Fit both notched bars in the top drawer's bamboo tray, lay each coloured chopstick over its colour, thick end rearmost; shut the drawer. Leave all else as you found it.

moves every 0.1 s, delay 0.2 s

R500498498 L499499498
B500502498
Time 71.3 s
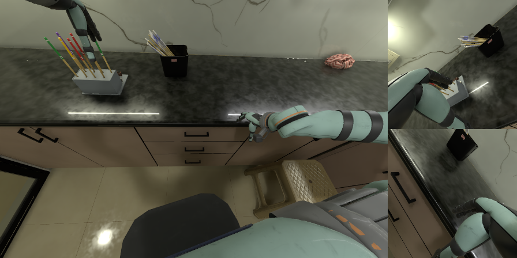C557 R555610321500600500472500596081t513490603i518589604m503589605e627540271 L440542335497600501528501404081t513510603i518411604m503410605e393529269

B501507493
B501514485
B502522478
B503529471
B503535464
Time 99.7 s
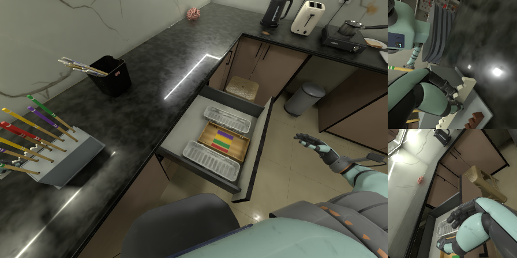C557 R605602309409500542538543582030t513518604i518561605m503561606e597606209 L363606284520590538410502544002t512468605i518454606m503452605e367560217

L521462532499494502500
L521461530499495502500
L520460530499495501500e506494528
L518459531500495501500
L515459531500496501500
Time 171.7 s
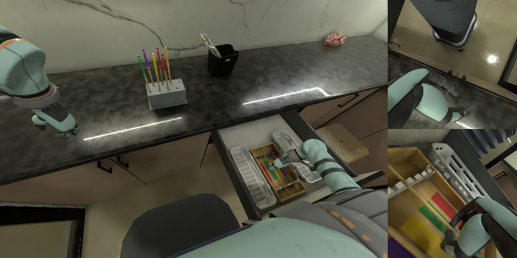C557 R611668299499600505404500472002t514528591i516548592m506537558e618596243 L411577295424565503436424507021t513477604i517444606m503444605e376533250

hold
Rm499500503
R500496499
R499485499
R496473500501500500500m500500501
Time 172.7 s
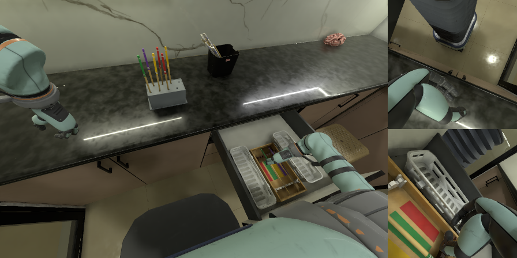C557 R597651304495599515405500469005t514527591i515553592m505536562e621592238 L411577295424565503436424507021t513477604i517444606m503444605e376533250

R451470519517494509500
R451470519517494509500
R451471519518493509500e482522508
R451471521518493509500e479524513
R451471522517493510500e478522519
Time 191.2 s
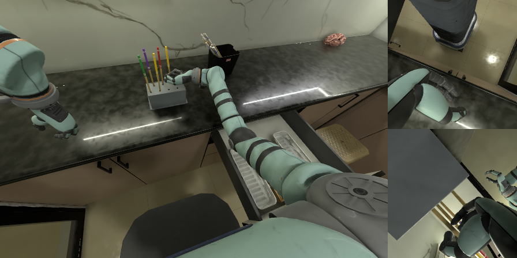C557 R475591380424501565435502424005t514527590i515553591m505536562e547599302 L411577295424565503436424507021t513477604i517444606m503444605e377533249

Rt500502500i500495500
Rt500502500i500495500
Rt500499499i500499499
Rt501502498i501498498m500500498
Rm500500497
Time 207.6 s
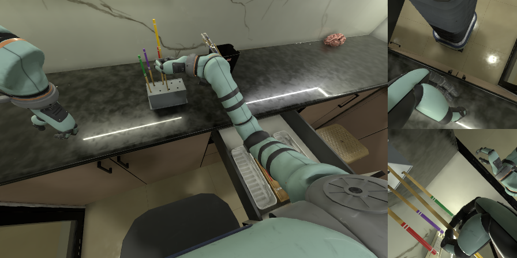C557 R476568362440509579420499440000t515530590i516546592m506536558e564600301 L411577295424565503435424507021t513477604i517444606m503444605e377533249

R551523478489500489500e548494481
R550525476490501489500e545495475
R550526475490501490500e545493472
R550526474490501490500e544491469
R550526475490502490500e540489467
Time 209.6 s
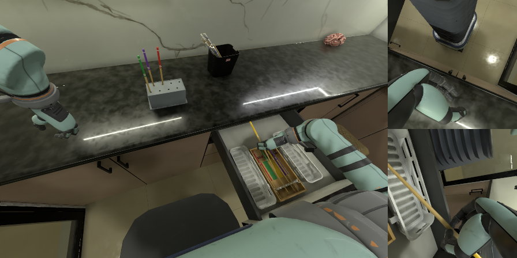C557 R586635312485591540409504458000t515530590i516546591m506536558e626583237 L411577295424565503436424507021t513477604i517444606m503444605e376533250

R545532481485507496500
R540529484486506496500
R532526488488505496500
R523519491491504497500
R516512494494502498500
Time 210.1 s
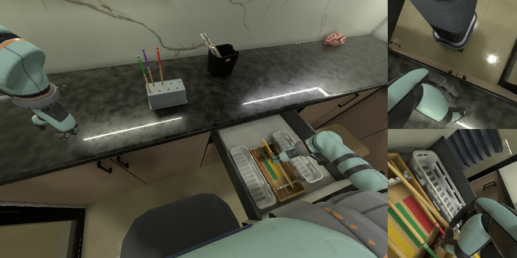C557 R608652303494598518406500467000t515530590i516546591m506536558e626582239 L411577295424565503436424507021t513477604i517444606m503444605e376533250

R508505497497501498500
hold
hold
hold
R499499499
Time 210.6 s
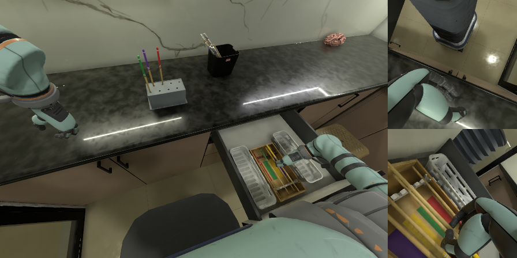C557 R615658300497600508404500471000t515530590i516546591m506536558e626583243 L411577295424565503436424507021t513477604i517444606m503444605e376533250

R499505499500501500500
R498515498501502500500
R498519498501502499500
R499515499
R499508499
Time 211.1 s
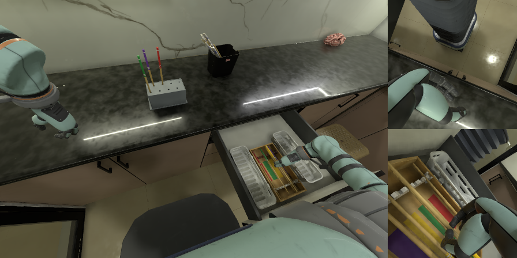C557 R615662300497600509404500472000t515530590i516546591m506536558e624586243 L411577295424565503436424507021t513477604i517444606m503444605e376533250

hold
hold
hold
hold
hold
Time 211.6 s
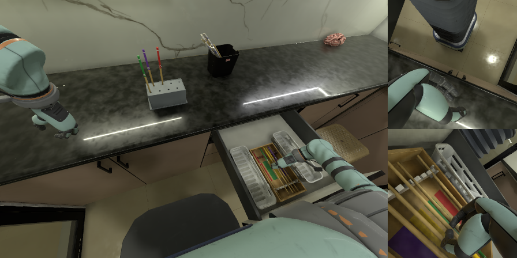C557 R615667300498600509404501473000t515530590i516546591m506536558e623589244 L411577295424565503436424507021t513477604i517444606m503444605e376533250

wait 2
R500498500i500499500
Rt501500500i500499500
R500498499t500499500i500501500
Rt500498500i500502500
Rt500497500i500503500
Rt500496500i499506500m500500501
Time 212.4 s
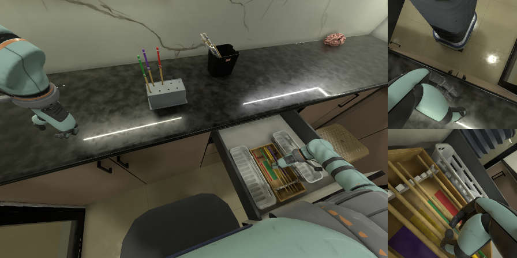C557 R615666300498600509404501473000t515529591i516546592m506536558e623589244 L411577295424565503436424507021t513477604i517444606m503444605e376533250

Rt500498500m500500502
Rm500500503
Rm500500502
Ri500503500
R499491499
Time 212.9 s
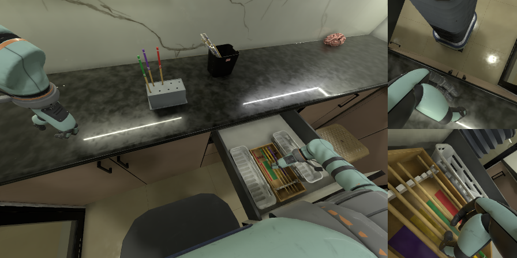C557 R615666300498600509404501473005t515526590i515551591m506536561e623589244 L411577295424565503436424507021t513477604i517444606m503444605e376533250

R498479498
R488471503502499502500i500500501m500500501
R471468513505498505500
R460469520507496506500i500499500
R455470522509495507500m500500501
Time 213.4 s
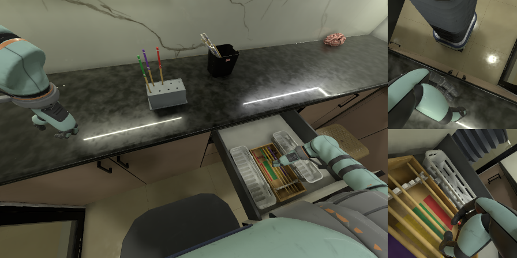C557 R611657301497599511404500472007t515526590i515554592m506536561e625584242 L411577295424565503436424507021t513477604i517444606m503444605e376533250

R453470522510495509500
R453470522511495510500
R453469522512494510500
R454466523512493510500
R454465523512493510500
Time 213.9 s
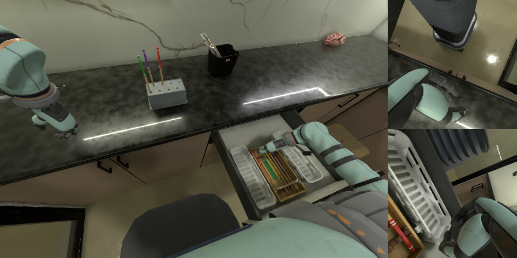C557 R586642314481594528408492463006t515526590i515553591m506536562e625585244 L411577295424565503436424507021t513477604i517444606m503444605e376533250

R454467523513493511500
R454468523513493512500
R453467522513493512500
R454467522514493511500
R455467522515493511500
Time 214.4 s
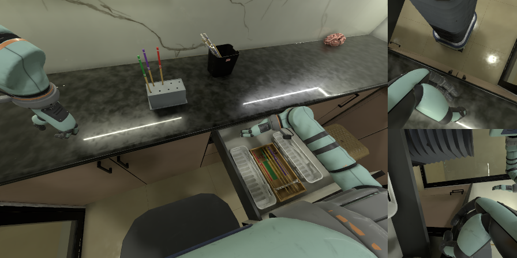C557 R557622329457578545417485447006t515526590i515553591m506536562e618593257 L411577295424565503436424507021t513477604i517444606m503444605e376533250

R455468522514493512500
R454470522514493512500
R453472523515492512500
R453473524515492512500
R452475525514493512500
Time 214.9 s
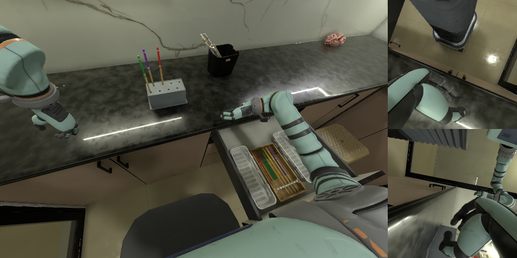C557 R531606343436553555429485431006t515526590i515553591m506536562e605601274 L411577295424565503436424507021t513477604i517444606m503444605e377533249

R451477526514493511500
R449480526514493511500
R448483525514494511500
R448486525513494510500
R448489526512494509500
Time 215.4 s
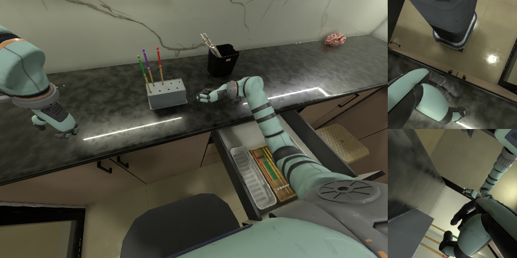C557 R503594357419523554442491419006t515526590i515553591m506536562e580605291 L411577295424565503436424507021t513477604i517444606m503444605e377533249

R450493525511495508500
R455497522509497507500
R464499517507498505500
R475500511504499503500
R486500505502500501500
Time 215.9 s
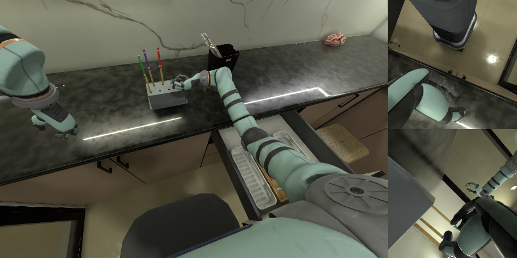C557 R478590370413502548452498413006t515526590i515553591m506536562e555598304 L411577295424565503436424507021t513477604i517444606m503444605e377533249

R495499501
hold
hold
hold
hold
hold
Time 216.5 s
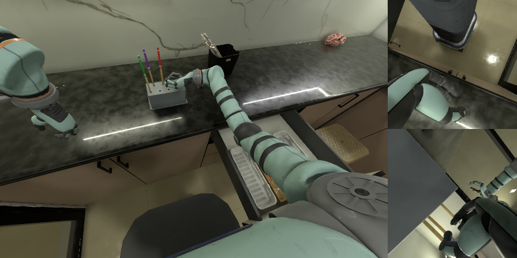C557 R474591372412500548452499412006t515526590i515553591m506536562e551596305 L411577295424565503436424507021t513477604i517444606m503444605e377533249

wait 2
R494499504500500501500t500499500i500501500
R488499508500500502500
R487499508
R489498505500500500500
R493497503
R496498502
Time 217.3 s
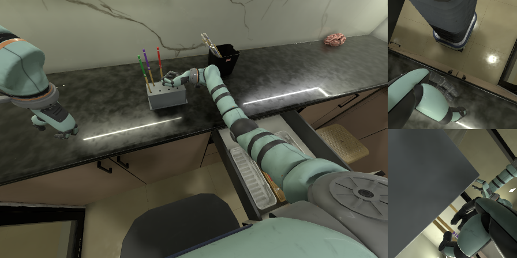C557 R470591375412498548452498412007t515525591i515554591m506536562e546592307 L411577295424565503436424507021t513477604i517444606m503444605e377533249

hold
R500498500
R500498499
hold
hold
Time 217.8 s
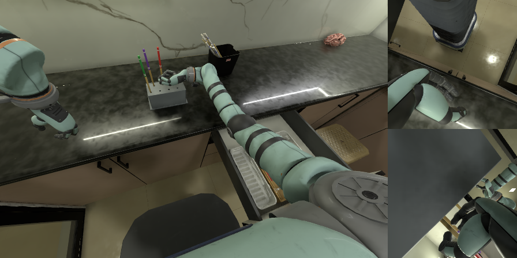C557 R467591377412499548452498412008t515525591i515554592m506536562e544589309 L411577295424565503436424507021t513477604i517444606m503444605e377533249

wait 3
R501498498
hold
hold
R501498499
R500498500
hold
hold
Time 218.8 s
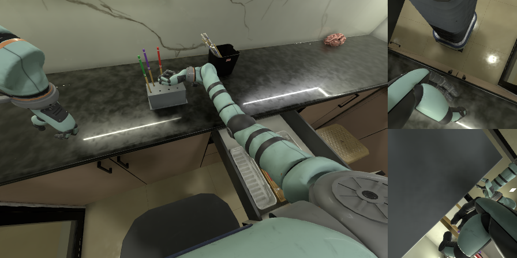C557 R467591377412499548452498412008t515525591i515554592m506536562e544589309 L411577295424565503436424507021t513477604i517444606m503444605e377533249

hold
Rt500505500i500495500
hold
Ri500495500
Rt500502500i501495500
Rt500502500i501495500
Rt500502500i501495500
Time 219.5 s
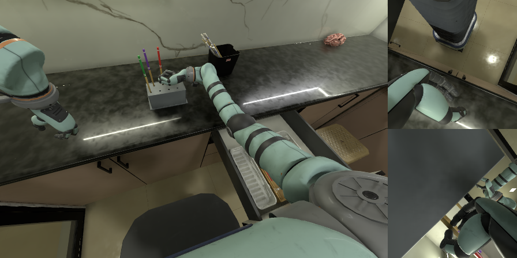C557 R467591377412499548452498412001t515529591i515549592m506536562e543589309 L411577295424565503436424507021t513477604i517444606m503444605e377533249

Rt500500499i500499499
Rt500502498i500498498m500500498
Rm500500497
Rt500503499i500496499
Rm500500497
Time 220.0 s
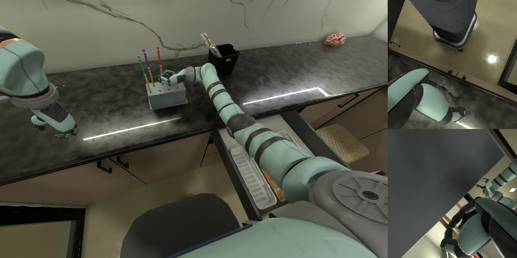C557 R467591377412499548452498412000t515530590i516546592m506536561e543589309 L411577295424565503436424507021t513477604i517444606m503444605e377533249

Rt500501499i500499499m500500499
Rt500500499i500501500m500500501
Rt500499500i500502500
Rt500498500i500502500
Rt500497500i500502499m500500501
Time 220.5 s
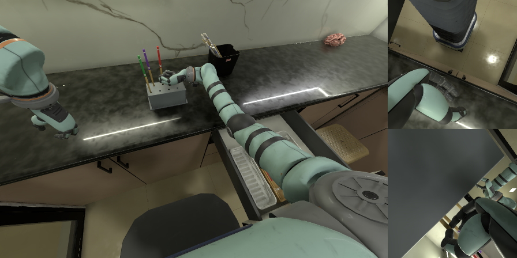C557 R467591377412499548452498412000t515530590i516546592m506536559e543589309 L411577295424565503436424507021t513477604i517444606m503444605e377533249

Rt500496500i499503499
Ri499506500m500500501
Rm500500501
Rt500499501m500500501
hold
Rm500500501
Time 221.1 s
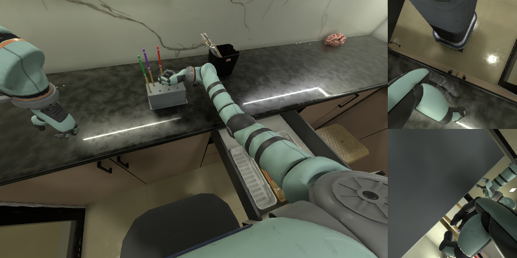C557 R467591377412499548452498412006t515526590i515552592m506536561e543589309 L411577295424565503436424507021t513477604i517444606m503444605e377533249

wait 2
R500498500
R500498501
R500498500
hold
R501498499
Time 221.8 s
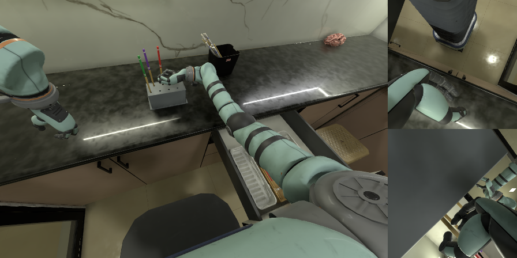C557 R466591378412499548452498412007t515525591i515554592m506536562e543587310 L411577295424565503436424507021t513477604i517444606m503444605e377533249

hold
Rt500502500i500497500
Rt500505500i501495500
Ri501495500
Ri501495500
Rt500502500i500495500
Rt500502500i499500500
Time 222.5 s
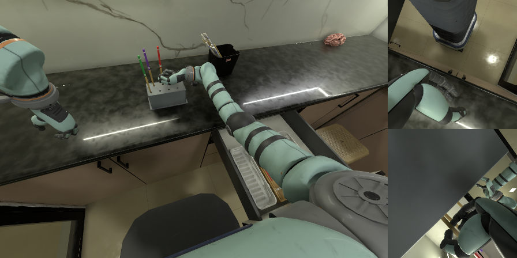C557 R466591378412499548452498412000t515530591i516549592m506536562e543587310 L411577295424565503436424507021t513477604i517444606m503444605e377533249

Rt500501500
Rt500501498i500497498
Ri501495498m500500498
Ri501495498m500500497
Rt501502499
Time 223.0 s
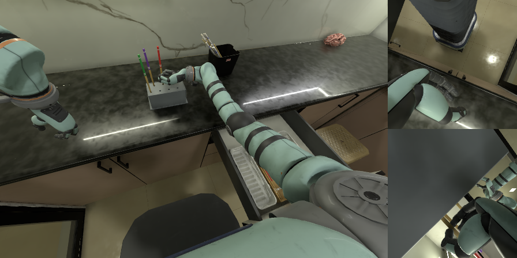C557 R466591378412499548452498412000t515531590i515547592m506536562e543587310 L411577295424565503436424507021t513477604i517444606m503444605e377533249

Rm500500497
hold
R502497498t500502499m500500497
R502493498
R503485498t500501500
R503471497i500498499
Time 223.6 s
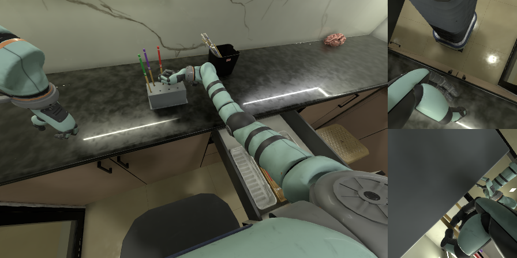C557 R466590378412499548452498412000t515530590i516546592m506536557e543587310 L411577295424565503436424507021t513477604i517444606m503444605e377533249

R503459497m500500501
R502455497
R502456498
R501466499
R500477499
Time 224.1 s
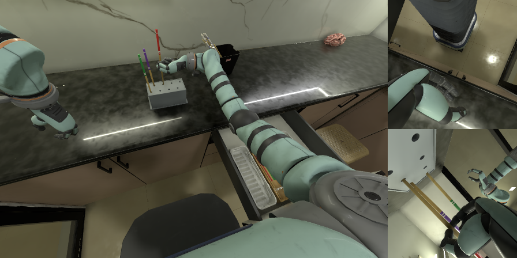C557 R467572377412499548452498412000t515530590i516546591m506536557e546584312 L411577295424565503436424507021t513477604i517444606m503444605e377533249

R501488499
hold
Rm500500501
hold
R504497496499500500500
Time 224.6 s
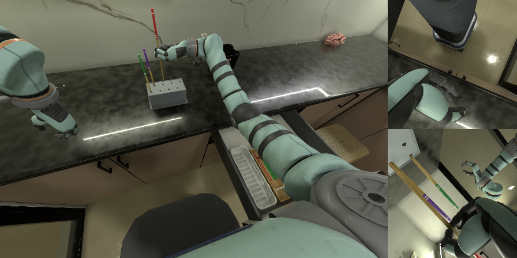C557 R467564377412499548452498412000t515530590i516546591m506536557e546582314 L411577295424565503436424507021t513477604i517444606m503444605e377533249

R524493485497501496500
R544492473494502492500
R551500468492503489500
R550509468490504488500
R549516469490504487500
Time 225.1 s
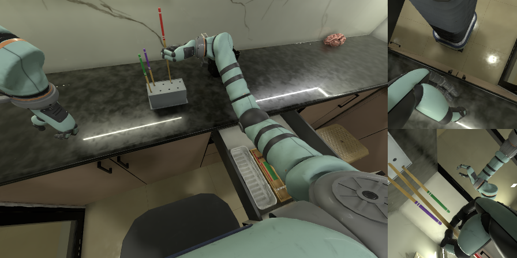C557 R477563371414507550450497414000t515530590i516546591m506536558e557587311 L411577294424565503435424507021t513477604i517444606m503444605e377533249

R547520469490503487500
R546523470490503488500
R545526471490504489500
R544528471490505490500
R543529471490505490500
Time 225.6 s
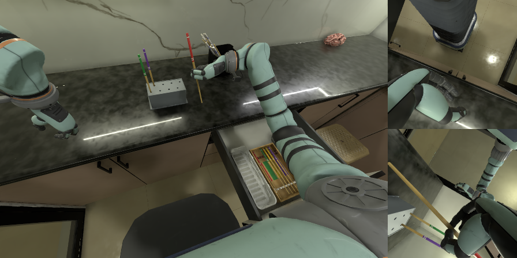C557 R504573355424536554441495420000t515530590i516546591m506536558e586592300 L411577295424565503436424507021t513477604i517444606m503444605e377533249

R542531471490504490500
R541533472490505490500
R541532472490505491500
R541531471489505491500
R542531473489506492500
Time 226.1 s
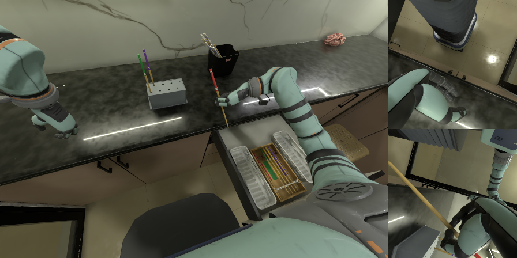C557 R528591339438558553431493428000t515530590i516546591m506536558e608593281 L411577295424565503436424507021t513477604i517444606m503444605e376533249

R542532475489506492500
R541534476489506493500
R540536476489506493500
R540537476489506493500
R539537477488506494500
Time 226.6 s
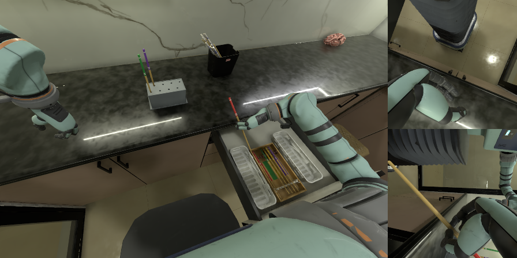C557 R554612323455577544422489439000t515530590i516546591m506536558e621589255 L411577295424565503436424507021t513477604i517444606m503444605e376533250

R538536476488506494500
R538536475488507494500
R539538475488507495500
R539539475487506495500
R540538477487506495500
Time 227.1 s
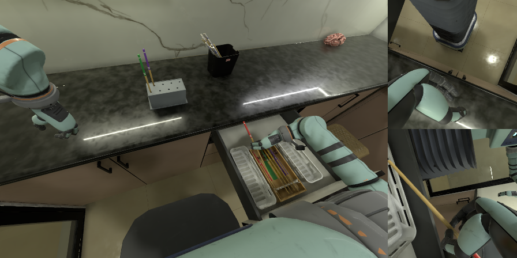C557 R576633310468590531414485452000t515530590i516546591m506536558e624587240 L411577295424565503436424507021t513477604i517444606m503444605e376533250

R540537479487506495500
R536533483488505495500
R530527486489504496500
R521520490492503497500
R514512493494502497500
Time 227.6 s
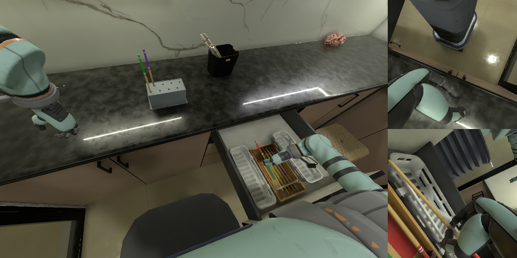C557 R595652299476596513408482464000t515530590i516546591m506536558e624587239 L411577295424565503436424507021t513477604i517444606m503444605e376533250

R506505496497501498500
R501500499
hold
hold
hold
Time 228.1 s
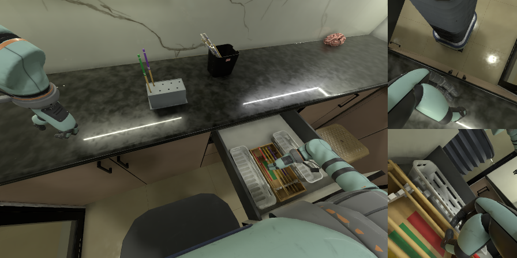C557 R602659296480598504407482469000t515530590i516546591m506536558e623587241 L411577295424565503436424507021t513477604i517444606m503444605e376533250

hold
R499499500t499502499i500499500
hold
hold
hold
R499508499498503499500
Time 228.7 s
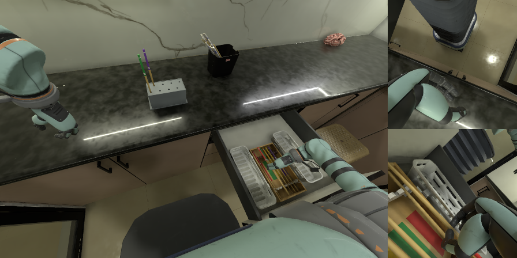C557 R602659296480598504407482469000t514530590i516546592m506536558e623588241 L411577295424565503436424507021t513477604i517444606m503444605e376533250

R499517498497506497500
R499516498498505498500
R500511499
R499506499
hold
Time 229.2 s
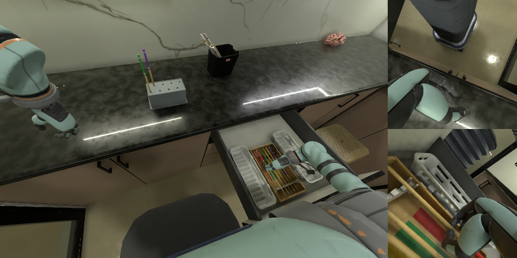C557 R602665296482598502405483475000t514530590i515546592m506536558e621591242 L411577295424565503436424507021t513477604i517444606m503444605e376533250

R500498499
hold
hold
hold
hold
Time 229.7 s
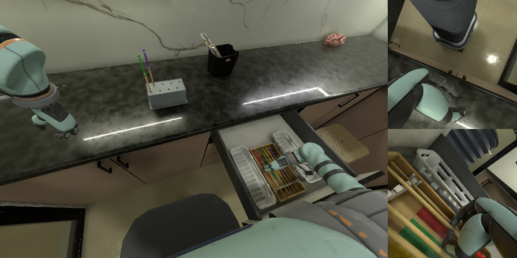C557 R602667295482598502404483476000t514530590i516546592m506536558e621592242 L411577295424565503436424507021t513477604i517444606m503444605e376533250

Rt500499500i500499500
Ri500501500
Rt500498500i500502500
Rt500498500i500503500
Rt500497500i499504500
Rt500496500i499505500
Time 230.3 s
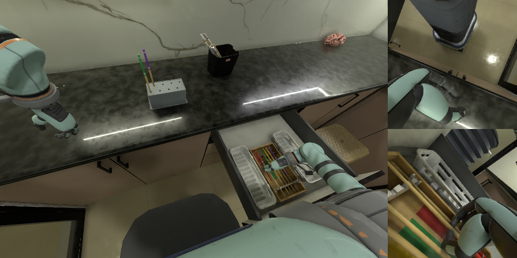C557 R602667295482598502404483476001t514528590i516547592m506536558e621592242 L411577295424565503436424507021t513477604i517444606m503444605e376533250

Ri499506500
hold
Rt500497501i499506502
R500493499t500497501
R500481499t500497501i499505502
